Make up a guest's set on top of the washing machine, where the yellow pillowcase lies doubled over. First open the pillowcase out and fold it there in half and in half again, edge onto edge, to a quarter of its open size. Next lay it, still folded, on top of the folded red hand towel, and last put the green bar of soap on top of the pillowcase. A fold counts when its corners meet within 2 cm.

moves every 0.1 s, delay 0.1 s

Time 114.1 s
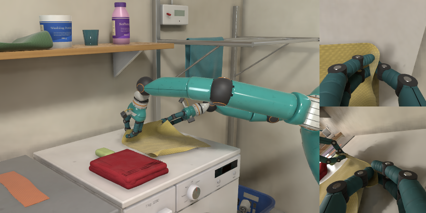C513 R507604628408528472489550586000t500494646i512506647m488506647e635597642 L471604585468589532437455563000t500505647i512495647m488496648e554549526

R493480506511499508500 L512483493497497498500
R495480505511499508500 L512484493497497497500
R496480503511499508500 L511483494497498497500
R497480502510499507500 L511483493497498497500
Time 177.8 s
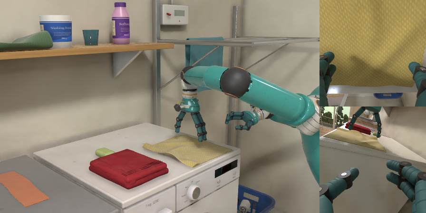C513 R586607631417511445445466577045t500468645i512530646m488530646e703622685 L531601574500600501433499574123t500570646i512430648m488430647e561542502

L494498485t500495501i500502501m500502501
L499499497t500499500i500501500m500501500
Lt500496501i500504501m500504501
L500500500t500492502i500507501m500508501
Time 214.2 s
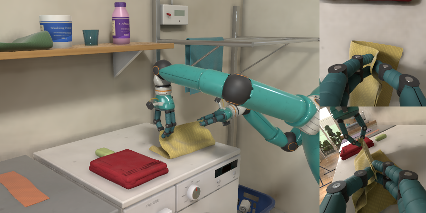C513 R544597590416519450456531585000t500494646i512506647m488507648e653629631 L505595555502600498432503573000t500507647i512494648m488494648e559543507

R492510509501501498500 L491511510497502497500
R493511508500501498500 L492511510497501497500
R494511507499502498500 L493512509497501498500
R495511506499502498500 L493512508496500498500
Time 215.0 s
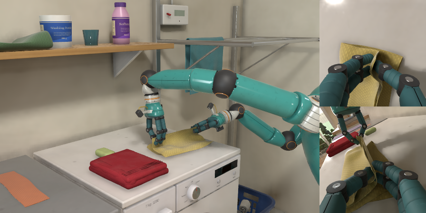C513 R539606597415525453462533586000t500494646i512506647m488507648e653629632 L499605562511599488435517574000t500507647i512494648m488494648e555544529

L500500500
hold
hold
hold
R499499501t500514493i500489495m500488495 L499500501t500484492i500513494m500513494
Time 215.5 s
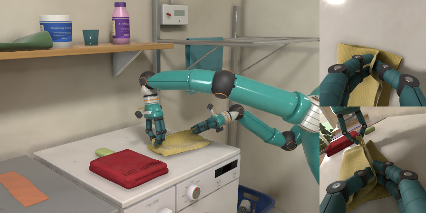C513 R539606597415525453462533586000t500494646i512506647m488507648e653629632 L499605562511599488435516574000t500507647i512494648m488494648e555544529

R499499502t500505496i500497497m500496497 L498500502t500493495i500505496m500505496
R499499503t500490499i500510499m500509499 L497500503t500509498i500491498m500490498
R499499503t500481499i500518499m500518499 L497500503t500518499i500482499m500482499
R499499503t500480500i500518500m500518500 L497500503t500519500i500481500m500481500
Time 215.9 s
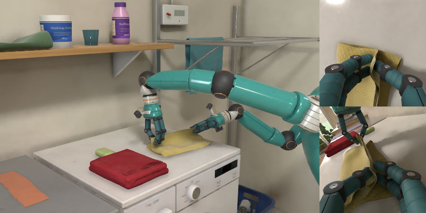C513 R538606598415525453462533586011t500485645i512514646m488514646e652628632 L498605564511599488435516574011t500515645i512487646m488487646e555545531

R499499503t500488500i500511500m500512500 L498500503t500512500i500488500m500488500
R498499503m500505500 L498500503t500504500i500495500m500495500
R498499503i500501500m500501500 L497500503i500499500
R499499503 L497500503
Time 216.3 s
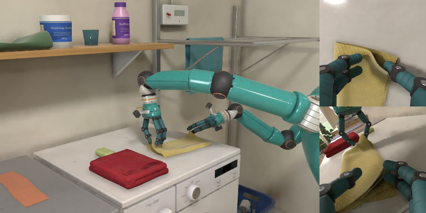C513 R538605599415525453462533586034t500473645i512525646m488525646e652628633 L496605565511599488435516574034t500526645i512475646m488475647e555545534

R499499503 L498500503
R499499503 L498500503
R500499503i500501500m500501500 L497499503t500501500i500499500m500499500
R506498507 L497492502503501503500
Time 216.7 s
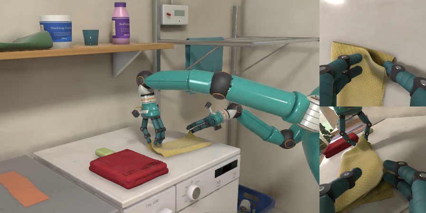C513 R537605600415525453462533586034t500473645i512525646m488525646e651627634 L495605566511599488435517574034t500526645i512475646m488475647e554546537

R513496510t500498500i500502500m500502500 L498484501507501506500t500502500i500497500m500497500
R517494512 L500479500510502508500i500498500m500498500
R517494512i500502500m500502500 L500479501510502508500t500502500i500498500m500498500
R518495513 L500479500509502507500
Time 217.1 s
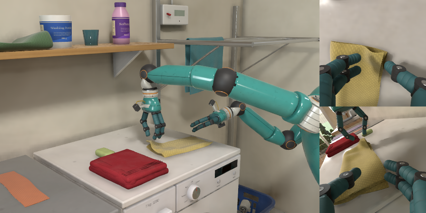C513 R544603605415525453462533586038t500472645i512527646m488527647e655630637 L495597567500600500436500577039t500528645i512473646m488473647e556541525

R520495513501499501500 L501478500508502506500
R523495513505497504500 L505477501508503506500
R525496512508496507500e518507520 L510479502507503505500t500504500i500496500m500496500
R527496512510495509500 L517486502503501502500t500505500i500495500m500495500
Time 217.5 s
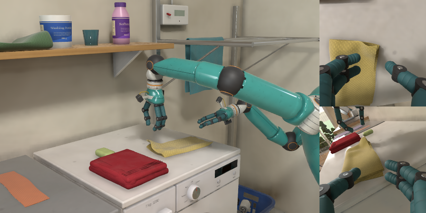C513 R554600611415523452457525587039t500472645i512528646m488528647e661633643 L497587568491599512440485579042t500530645i512471646m488471647e559539513

R529496512511494509500 L523493503499499499500
R529496514511494509500 L528498505497498498500t500507500i500493500m500493500
R530496514511495509500 L530500506496498498500t500504500i500496500m500496500
R530496513511495509500 L531500505496499497500t500509500i500490500m500490500
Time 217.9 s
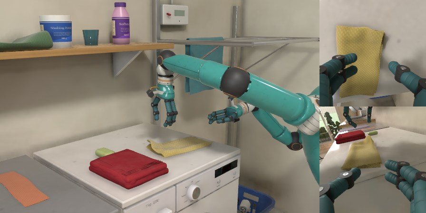C513 R566599617416519449448504586039t500472645i512528646m488528647e671636653 L508585570493599509438489578055t500537645i512465646m488465647e560539508

R528496512510495508500 L529500504497499497500
R517497508506496505500 L518500503i500494500m500494500
R505499503502498502500
hold
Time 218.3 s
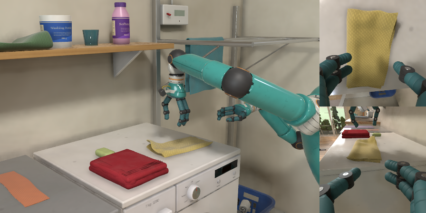C513 R574597620418518446444492583039t500472645i512528646m488528647e677637658 L516585571495600506437492577069t500543645i512457646m488457647e561539506

hold
L501503501499508500500t500504500i500496500m500496500
L502505501499515500500t500513500i500488500m500488500
R500500500 L502507501499518500500t500521500i500480500m500480500
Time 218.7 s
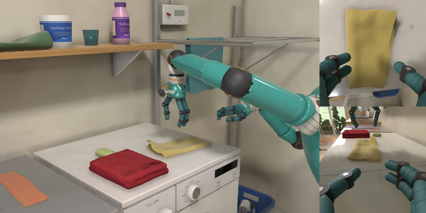C513 R574597620418518446444492583039t500472645i512528646m488528647e677637658 L517586571496600506446493584078t500548646i512453647m488453647e561539506

L502507501499519500500t500518501i500479500m500479500e498506499
L502506502499519500500t500513500e498505500
L502506501499519500500t500508499
L502506502500519500500t500504499
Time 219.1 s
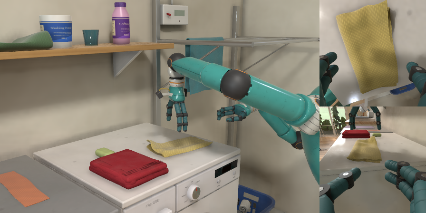C513 R574597620418518446444492583039t500472645i512528646m488528647e677637658 L518589572497600505472495596118t500568646i512433647m488432647e560540506

L502506502500518500500t500501500
L502506502499518500500
L502506501499519500500
L502506501499519500500
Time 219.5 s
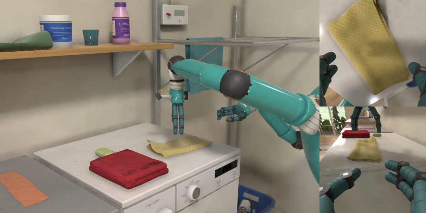C513 R574597620418518446444492583039t500472645i512528646m488528647e677637658 L519592573499600505500495600120t500569646i512432647m488432647e560541507

L502507501499518501500
L502507502499518501500
L502506502500518500500
L502506502500518500500
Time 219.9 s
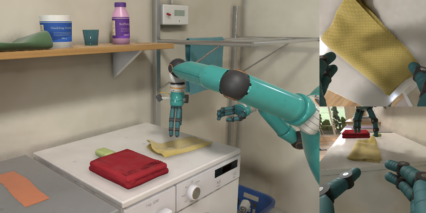C513 R574597620418518446444492583039t500472645i512528646m488528647e677637658 L520595573499600504528497596120t500569646i512432647m488432647e560541507

L502506501499519500500
L502506501499519500500
L502506502499518500500
L502506502499518500500
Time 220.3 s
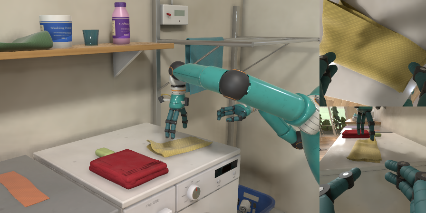C513 R574597620418518446444492583039t500472645i512528646m488528647e677637658 L520597574500600502553498585120t500569646i512432647m488432647e559541508

L502507502499518500500
L502509502499519500500
L502510501499518500500
L501510501500514500500
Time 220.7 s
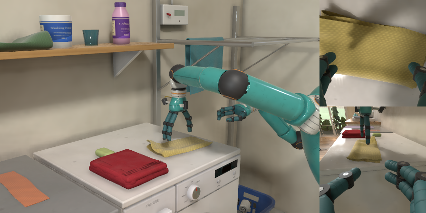C513 R574597620418518446444492583039t500472645i512528646m488528647e677637658 L521601574500600501575499567120t500569646i512432647m488432647e559541509

L500511501500509500500
L500515500
L500518500
L500517500
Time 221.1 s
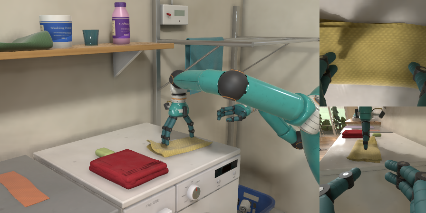C513 R574597620418518446444492583039t500472645i512528646m488528647e677637658 L522607575501600500580499560120t500569646i512432647m488432647e559542509

L500512500
L500507500
hold
hold
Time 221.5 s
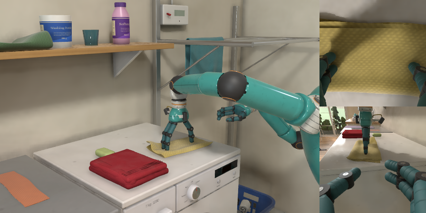C513 R574597620418518446444492583039t500472645i512528646m488528647e677637658 L522611575500600501580499560120t500569646i512432647m488432647e558542510

hold
L500502500
L500503500
hold
L500503500m500501500
Lt500500499
Li500501500
Lm500501500
hold
L500501500
Lt500500501
hold
Lt500499501
hold
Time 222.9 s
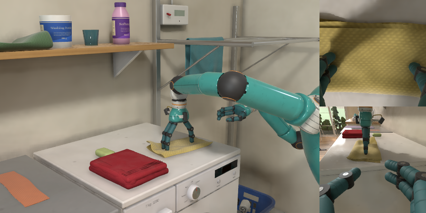C513 R574597620418518446444492583039t500472645i512528646m488528647e677637658 L522611575500600501580500560120t500569646i512432646m488432646e558542510

L499502499m500502500
L498502497500497501500
L498502495499493501500i500501501
L498503494499490500500
L497503493500488500500m500499501
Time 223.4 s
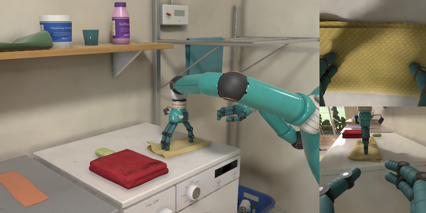C513 R574597620418518446444492583039t500472645i512528646m488528647e677637658 L521611574499600500576500565120t500570645i512433647m488433646e559542509

L497502492500486500500
L498503491499486500500t500497501m500499500e500506493
L499503491499485500500
L499503490500484500500
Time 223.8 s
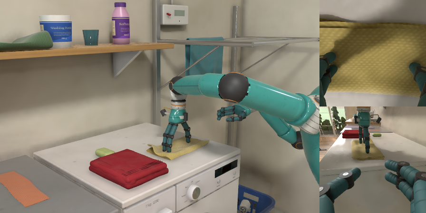C513 R574597620418518446444492583039t500472645i512528646m488528647e677637658 L520611571499600500562500579121t500570645i512432647m488432647e559544506

L499503490500483500500t500497501
L500503490499482499500
L500503490499482499500t500497501
L500503490500481500500
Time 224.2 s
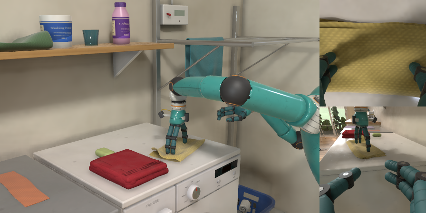C513 R574597620418518446444492583039t500472645i512528646m488528647e677637658 L520611567500600500540500592121t500570645i512432647m488432646e560545503

L500503489500481500500t500496501i500500499
L501503489499480499500
L501503489499480499500
L501503489499480500500
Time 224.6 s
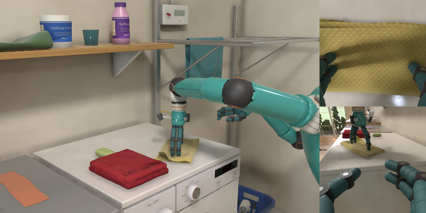C513 R574597620418518446444492583039t500472645i512528646m488528647e677637658 L521611563500600500513500599120t500569646i512432646m488432646e561547499

L501503489499481500500
L501503489499481500500i500501501
L501503488499481500500
L502504488499481499500
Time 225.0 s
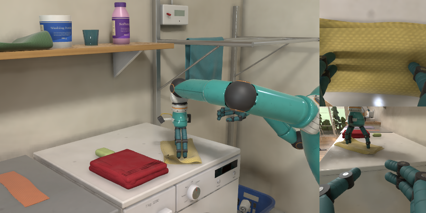C513 R574597620418518446444492583039t500472645i512528646m488528647e677637658 L521611559500600500486499599120t500569646i512432646m488432646e562548495

L502504488499481499500
L502504487499482499500t500498501m500500501
L502504487499483500500
L502504487499483500500
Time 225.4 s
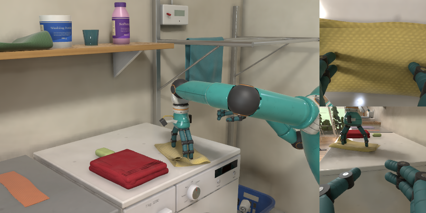C513 R574597620418518446444492583039t500472645i512528646m488528647e677637658 L522611554500600501460500592120t500569645i512432647m488432647e564551491

L503504487499484499500
L503504487500485499500
L503504487500486499500t500497500
L503504486499487499500m500500499
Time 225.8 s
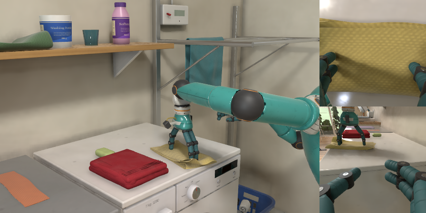C513 R574597620418518446444492583039t500472645i512528646m488528647e677637658 L523611550500600501441499581120t500569646i512432647m488432647e566554486

L504505486499489500500
L503504487499490500500t500497501m500499499
L502504491
Li500499500
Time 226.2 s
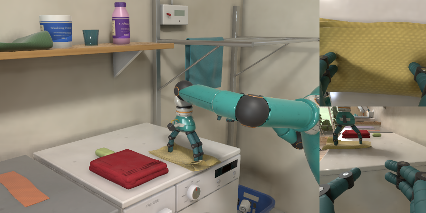C513 R574597620418518446444492583039t500472645i512528646m488528647e677637658 L525611545500600500430500571120t500569645i512433647m488432646e567556483

hold
L500504498500499499500
Lm500499500
Lt500496502
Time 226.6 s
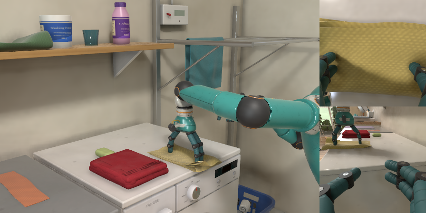C513 R574597620418518446444492583039t500472645i512528646m488528647e677637658 L525611544500600501429500571120t500569645i512432647m488432646e567556483

L502504497
L504504494
L506504493
L506504493
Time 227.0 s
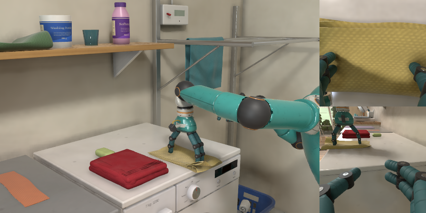C513 R574597620418518446444492583039t500472645i512528646m488528647e677637658 L526611543500600501429499571121t500570645i512432647m488432646e569558481

L504504495
hold
hold
L501494497t500495501
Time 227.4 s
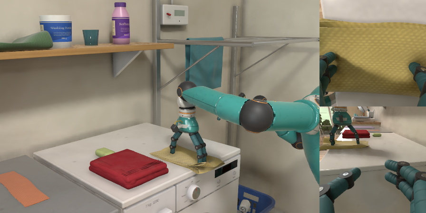C513 R574597620418518446444492583039t500472645i512528646m488528647e677637658 L527611542500600501429499570121t500570646i512432647m488432646e569558480

L502483497t500493500i500504500m500505500e501496500
L502478498t500489499i500512500m500513500
L504480497500500501500i500512500m500512500
L505482494505500505500t500493500i500511500m500512500
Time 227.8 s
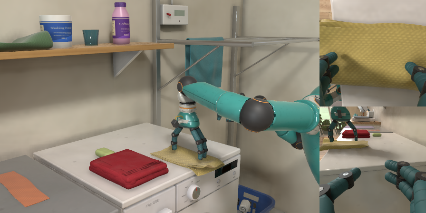C513 R574597620418518446444492583039t500472645i512528646m488528647e677637658 L528604541501600500429500570102t500560646i512440647m488440647e570558479

R500500499 L507485491510500509500t500496500i500512500m500513500
L510488489512500512500t500496500i500512500m500513500
L511490488512500512500t500494500i500512500m500512500
L511491488513501512500t500492500i500510500m500505500
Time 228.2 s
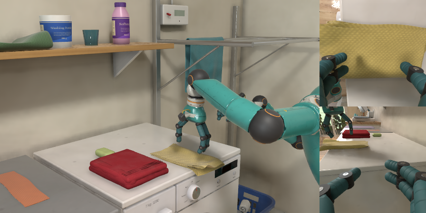C513 R574597620418518446444492583039t500472645i512528646m488528647e677637658 L531597538486598514431480569082t500553646i512454647m488455646e579569469

L510493489513501512500t500491500i500505500m500505500
L510494488512500512500t500491500i500503500
L511495488512500512500t500502500m500501500
L511498488513500512500t500497500i500506500m500506500
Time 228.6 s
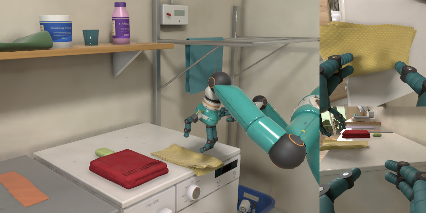C513 R574597620418518446444492583039t500472645i512528646m488528647e677637658 L535594533468589532437455563066t500544646i512461647m488461646e591584461

L511500487513500512500t500497500i500501500m500501500
L511502487512501511500
L512504488513501511500t500499500i500499500m500499500
L512506488513500512500t500497500i500499500m500499500
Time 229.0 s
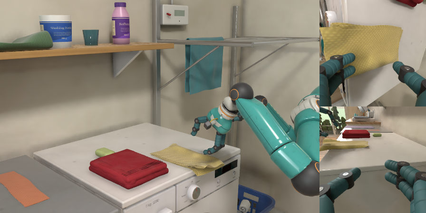C513 R574597620418518446444492583039t500472645i512528646m488528647e677637658 L540593528453574548448433553062t500542646i512463647m488463646e608603460

L512508487513500512500
L512511486513500512500t500498500
L512513486513500512500
L512514487512501511500
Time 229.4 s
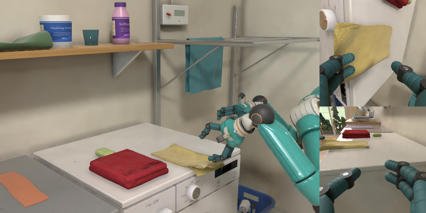C513 R574597620418518446444492583039t500472645i512528646m488528647e677637658 L545596523441553561462415538060t500539646i512462647m488462646e627624469

L513515487512501511500
L512516487513500512500
L511517488513500512500
L508517492511500510500
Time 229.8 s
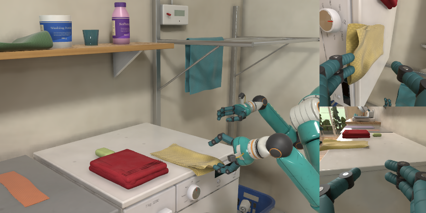C513 R574597620418518446444492583039t500472645i512528646m488528647e677637658 L550602517433530568479405521060t500539646i512462647m488462646e643639487

L505518495509500508500
L502519498507500506500
L499519501505500504500
L497519503503500503500
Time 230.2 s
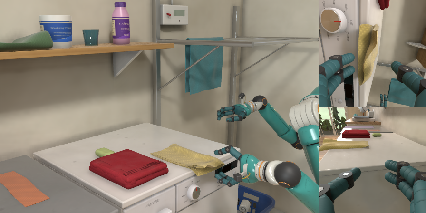C513 R574597620418518446444492583039t500472645i512528646m488528647e677637658 L551609515431513571490401509060t500539646i512462647m488462646e648645500

L497519504503500503500
L498513503
hold
hold
